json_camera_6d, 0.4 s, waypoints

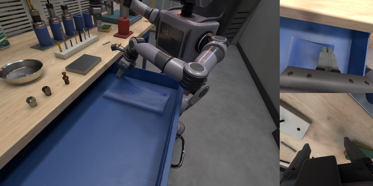R -290 -456 946, -6 75 66, -43 -62 66, 94. L -112 -106 760, -48 55 68, 34 -60 73, 3. Camera 1260, 6 -75 -66
{"right": {"position": [-0.290, -0.456, 0.946], "rotation": [-0.901, 0.240, -0.361, -0.428, -0.616, 0.661], "gripper": 0.094}, "left": {"position": [-0.112, -0.106, 0.760], "rotation": [-0.808, -0.581, -0.095, 0.343, -0.596, 0.726], "gripper": 0.003}}

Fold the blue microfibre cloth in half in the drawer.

{"right": {"position": [-0.290, -0.456, 0.946], "rotation": [-0.901, 0.240, -0.361, -0.429, -0.616, 0.661], "gripper": 0.094}, "left": {"position": [-0.111, -0.109, 0.750], "rotation": [-0.809, -0.581, -0.095, 0.343, -0.597, 0.725], "gripper": 0.000}}
